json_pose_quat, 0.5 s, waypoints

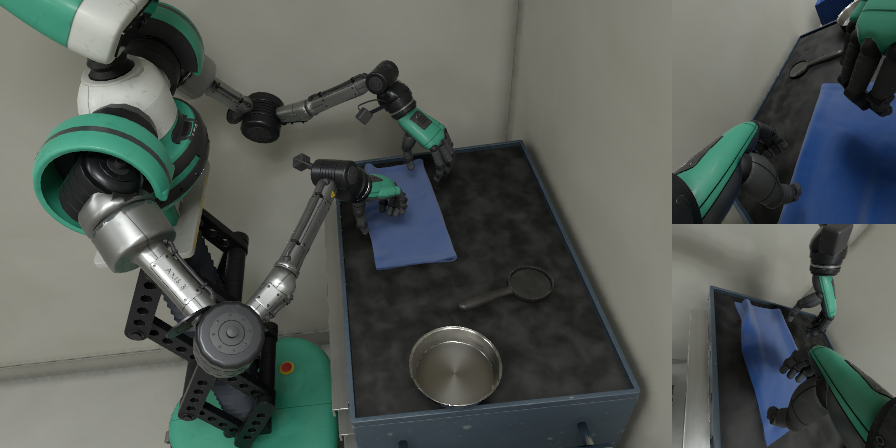R 410 -44 79, 1 -1 -100, 67 74 0, 52, tips 15 14 125, 21 80 125, 4 80 126, -13 81 122, -27 83 109. L 531 95 73, -1 2 -100, -78 62 2, 52, tips 15 -13 124, 21 -80 125, 4 -81 125, -13 -80 122, -28 -83 109. Camera 398 -898 889, -6 72 -69, 99 -4 -13
{"right": {"position": [0.410, -0.044, 0.079], "rotation": [0.006, 0.358, 0.934, -0.001], "gripper": 0.052, "thumb": [0.015, 0.014, 0.125], "index": [0.021, 0.080, 0.125], "middle": [0.004, 0.080, 0.126], "ring": [-0.013, 0.081, 0.122], "little": [-0.027, 0.083, 0.109]}, "left": {"position": [0.531, 0.095, 0.073], "rotation": [0.000, 0.435, -0.900, -0.010], "gripper": 0.052, "thumb": [0.015, -0.013, 0.124], "index": [0.021, -0.080, 0.125], "middle": [0.004, -0.081, 0.125], "ring": [-0.013, -0.080, 0.122], "little": [-0.028, -0.083, 0.109]}}

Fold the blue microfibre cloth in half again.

{"right": {"position": [0.415, 0.013, 0.062], "rotation": [0.004, 0.091, 0.996, -0.002], "gripper": 0.051, "thumb": [0.015, 0.013, 0.125]}, "left": {"position": [0.534, 0.063, 0.057], "rotation": [0.002, 0.146, -0.989, -0.006], "ring": [-0.013, -0.081, 0.122]}}
